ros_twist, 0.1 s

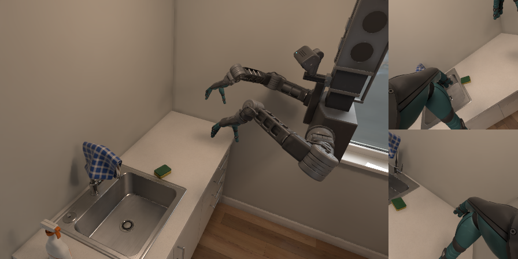R 636 -10 1344, 0 0 -100, 100 0 0, 96, tips 15 -12 123, 21 106 124, 4 106 125, -13 107 122. L 461 324 1335, 0 0 -100, -100 0 0, 96, tips 15 12 123, 21 -106 124, 4 -106 125, -13 -107 122. Base. Camera 226 1362 2060, 30 -78 -55, -91 -40 6

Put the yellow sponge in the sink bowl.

right_twist: {linear: {x: 0.000, y: 0.000, z: 0.000}, angular: {x: 0.00, y: 0.00, z: 0.00}}
right_gripper: {position: 0.096}
right_thumb: {thumb_x: 0.000, thumb_y: 0.000, thumb_z: 0.000}
right_index: {index_x: 0.000, index_y: 0.000, index_z: 0.000}
right_middle: {middle_x: 0.000, middle_y: 0.000, middle_z: 0.000}
right_ring: {ring_x: 0.000, ring_y: 0.000, ring_z: 0.000}
left_twist: {linear: {x: 0.000, y: 0.000, z: 0.000}, angular: {x: 0.00, y: 0.00, z: 0.00}}
left_gripper: {position: 0.096}
left_thumb: {thumb_x: 0.000, thumb_y: 0.000, thumb_z: 0.000}
left_index: {index_x: 0.000, index_y: 0.000, index_z: 0.000}
left_middle: {middle_x: 0.000, middle_y: 0.000, middle_z: 0.000}
left_ring: {ring_x: 0.000, ring_y: 0.000, ring_z: 0.000}
cmd_vel: {linear: {x: 0.297, y: -0.003}, angular: {z: 0.00}}
